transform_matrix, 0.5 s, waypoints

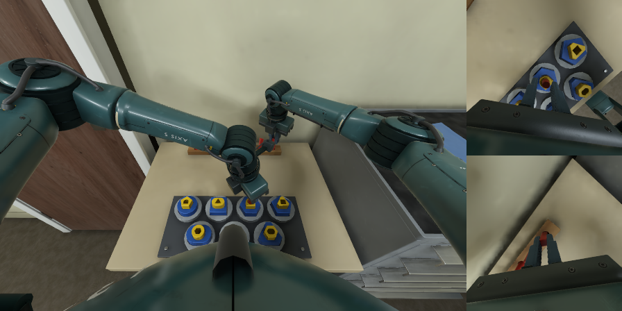R 627 -160 69, 17 -13 -98, -63 -77 0, 12. L 370 -48 88, 10 -18 -98, -86 -51 0, 26. Base. Head 0 46. Camera 110 0 512, 70 0 -72, 0 -100 0
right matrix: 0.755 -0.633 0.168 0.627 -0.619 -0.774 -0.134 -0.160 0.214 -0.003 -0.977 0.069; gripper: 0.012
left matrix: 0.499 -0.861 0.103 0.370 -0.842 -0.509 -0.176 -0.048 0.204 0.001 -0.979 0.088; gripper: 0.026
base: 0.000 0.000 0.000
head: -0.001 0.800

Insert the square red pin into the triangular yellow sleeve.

right matrix: 0.836 -0.517 0.183 0.572 -0.505 -0.856 -0.109 -0.156 0.212 -0.002 -0.977 0.135; gripper: 0.000
left matrix: 0.759 -0.632 0.158 0.456 -0.618 -0.775 -0.132 0.002 0.206 0.002 -0.979 0.105; gripper: 0.030
